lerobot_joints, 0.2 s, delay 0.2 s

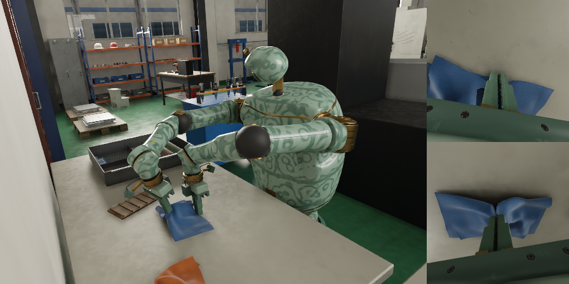R joints 107 3 -104 51 -109 117 -5, 577 -53 59, -28 -7 -96, 23 -97 0, 2. L joints 114 0 -113 88 126 -83 109, 468 -37 15, -3 5 -100, -2 100 5, 4. Torso joints 212. Base. Camera 849 753 570, -48 -82 -32, -85 52 -7
{"right_j1.pos": 106.8, "right_j2.pos": 2.8, "right_j3.pos": -103.7, "right_j4.pos": 51.3, "right_j5.pos": -109.4, "right_j6.pos": 117.1, "right_j7.pos": -5.4, "right_grip.pos": 2, "left_j1.pos": 113.5, "left_j2.pos": 0.3, "left_j3.pos": -113.4, "left_j4.pos": 88.5, "left_j5.pos": 126.3, "left_j6.pos": -83.4, "left_j7.pos": 108.5, "left_grip.pos": 4, "t1.pos": 211.8, "forward.pos": 0.0, "left.pos": 0.0, "turn_left.pos": 0.0}

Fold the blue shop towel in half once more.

{"right_j1.pos": 106.8, "right_j2.pos": 2.8, "right_j3.pos": -103.7, "right_j4.pos": 51.3, "right_j5.pos": -109.4, "right_j6.pos": 117.1, "right_j7.pos": -5.5, "right_grip.pos": 0, "left_j1.pos": 115.9, "left_j2.pos": 0.7, "left_j3.pos": -112.8, "left_j4.pos": 90.7, "left_j5.pos": 125.2, "left_j6.pos": -81.6, "left_j7.pos": 112.6, "left_grip.pos": 0, "t1.pos": 211.8, "forward.pos": 0.1, "left.pos": -0.1, "turn_left.pos": 0.0}
